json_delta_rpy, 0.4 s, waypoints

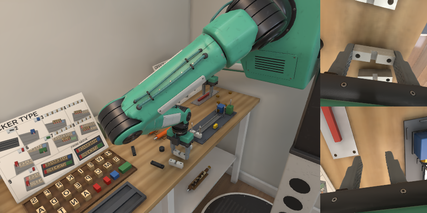R 482 -273 93, 0 -1 -100, -100 1 0, 39. L 326 207 26, 0 0 -100, -100 -8 0, 64. Base. Camera -131 801 694, 60 -63 -49, -74 -67 -5

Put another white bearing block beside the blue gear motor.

{"right": {"position": {"x": 48.9, "y": -49.6, "z": 0.8}}, "left": {"position": {"x": 3.9, "y": -39.9, "z": 56.5}, "rotation": {"roll": -0.1, "pitch": -0.1, "yaw": -0.5}, "grip": 0.48}, "base": {"forward": -0.1, "left": 0.0, "turn_left": 0.0}}
